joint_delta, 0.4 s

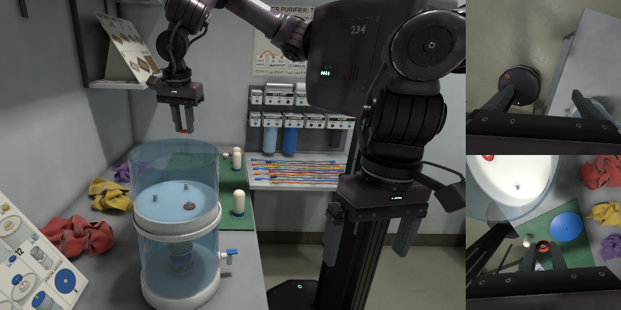R joints 123 27 -128 96 -76 31 -70, 483 -190 1125, -14 -11 -98, 64 -77 0, 25. L joints 125 66 -136 123 -71 4 -147, 383 299 1048, 0 0 -100, 94 -33 0, 110. Torso joints 857. Base. Camera 726 469 1322, -48 -80 -36, -86 50 3

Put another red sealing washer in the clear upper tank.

R496341511370506586496494 L500500500500500500501500 B500500500
